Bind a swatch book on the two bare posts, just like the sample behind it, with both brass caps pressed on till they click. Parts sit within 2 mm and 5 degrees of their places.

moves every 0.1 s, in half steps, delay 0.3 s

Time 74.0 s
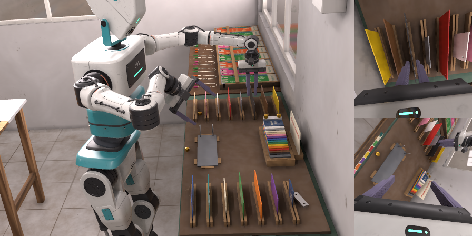C528 R514704662561571535562430535128e464656563 L577741766500600500400500505022e505665783

L500500500500500500478
hold
hold
hold
hold
hold
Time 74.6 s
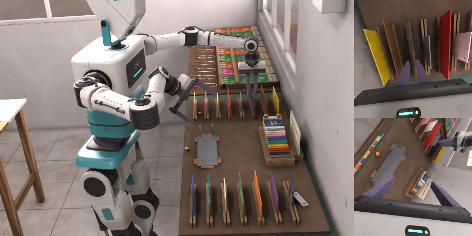C528 R514704662561571535562430535128e464656563 L577742766500600500400500505010e504666782

R500500500500500500472 L500484500
L500464500e498480504
L500436500e500470504
L500414498e500464504
L498408496e502466500
L494414490500498502500
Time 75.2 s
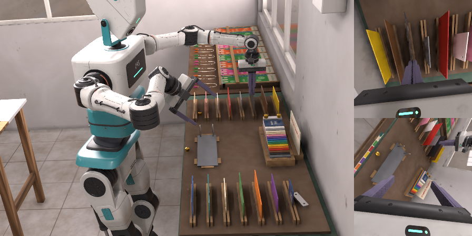C528 R514704662561571535562430535128e464656563 L577738766500600500400500505002e504664783

L483436467500494508500
L472462443498492514500
L465482421495490518500
L457496406495486520500
L453502400495486522500
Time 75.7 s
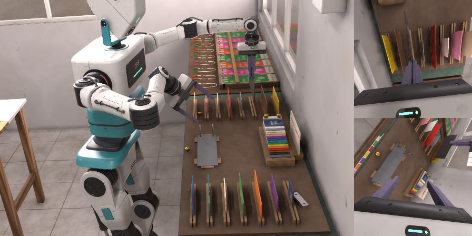C528 R514704662561571535562430535100e464656563 L576716763498600499400498503002e505656782

L453500400495486522500e523500461
L453500400495486522500e521500461
L453498400493486522500e517506463
L453498400493484522500e521512459
L455498402495484522500e519512457
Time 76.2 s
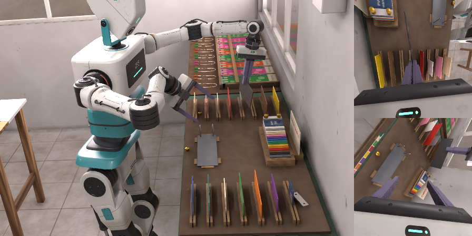C528 R514704662561571535562430535100e464656563 L564714737480598494403479491002e511656774

L455498400493486522500e517510457
L455498400493486522500e515510457
L455498400495486522500
R502500500 L455496400495486522500
R506506502 L455498400493484522500
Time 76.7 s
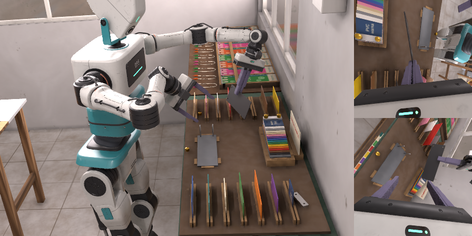C528 R514704662561571535562430535100e464656563 L552713709462591485411459479002e516658762

R512516506 L457498400493484520500
R522528513502500500500 L457496400493486520500
R527534517 L457496402495486520500e504514452
R524530515 L463498417495488518500e501512460
R518520511500500498500 L474498437496490514500e501510468
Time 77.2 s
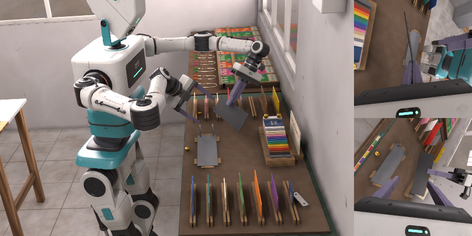C528 R515706662561571535562430535100e465657564 L539713681447581474425441470002e519663748

R510510504 L485498465496494508500
L494498486
R500500500
L500500500
hold
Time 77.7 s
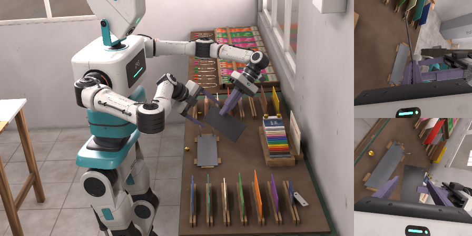C528 R521712665562570535561429535100e468662568 L531712661438571466438430465002e520666738

hold
R508510504
R514518508
R514518508
R510514506500502500500
R506508504
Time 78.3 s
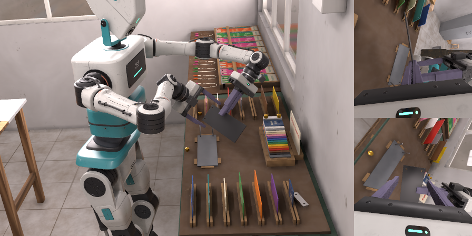C528 R522713666562570535561429535100e469663568 L531712661439571466438430466002e520667738

hold
hold
R500500500500500500469
hold
hold
